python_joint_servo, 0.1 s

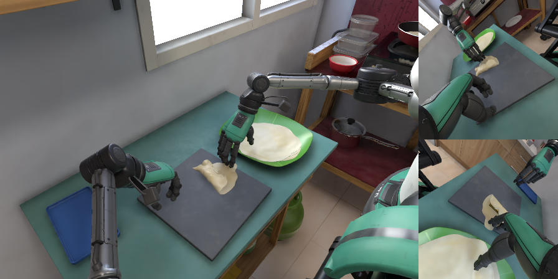R joints 73 44 -71 95 92 -73 -45, 492 -115 38, 0 -17 -99, 0 99 -17, 96, tips 15 -7 125, 21 104 125, 4 104 126, -13 101 122, -28 101 104. L joints 66 53 -56 92 102 -77 -57, 503 183 74, -1 0 -100, -3 100 0, 25, tips 15 -26 124, 23 -67 125, 7 -67 125, -10 -40 66, -21 -39 59. Torso joints 229. Base. Camera 150 411 611, 51 -57 -65, -74 -67 0
right.servo_j([1.280, 0.774, -1.231, 1.655, 1.601, -1.278, -0.791])
right.gripper.move(0.096)
right.move_thumb(0.015, -0.007, 0.125)
right.move_index(0.021, 0.104, 0.125)
right.move_middle(0.004, 0.104, 0.126)
right.move_ring(-0.013, 0.101, 0.122)
right.move_little(-0.028, 0.101, 0.104)
left.servo_j([1.154, 0.925, -0.984, 1.612, 1.782, -1.340, -0.996])
left.gripper.move(0.025)
left.move_thumb(0.015, -0.026, 0.124)
left.move_index(0.023, -0.067, 0.125)
left.move_middle(0.007, -0.067, 0.125)
left.move_ring(-0.010, -0.040, 0.066)
left.move_little(-0.021, -0.039, 0.059)
torso.move(0.229)
base.move(0.000, 0.000, 0.000)

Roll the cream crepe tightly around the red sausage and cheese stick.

right.servo_j([1.290, 0.750, -1.233, 1.652, 1.591, -1.284, -0.766])
right.gripper.move(0.085)
right.move_thumb(0.015, -0.002, 0.125)
right.move_index(0.021, 0.095, 0.126)
right.move_middle(0.004, 0.097, 0.126)
right.move_ring(-0.013, 0.096, 0.122)
right.move_little(-0.028, 0.097, 0.106)
left.move_ring(-0.010, -0.041, 0.065)
